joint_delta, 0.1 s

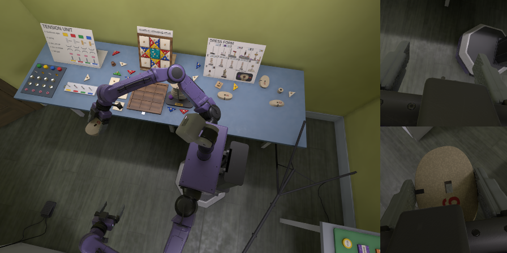R joints 129 25 67 75 -25 -61 -4, 618 -2 424, 35 62 -70, 87 -50 0, 80. L joints 80 91 105 103 -16 -98 -44, 440 350 249, 7 -70 -71, -100 -9 0, 89. Torso joints 745. Base. Camera 54 214 1331, 10 -35 -93, -97 -26 -1

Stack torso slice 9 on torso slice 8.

R484488502472506491490490 L498482498481496498501500 B492500500
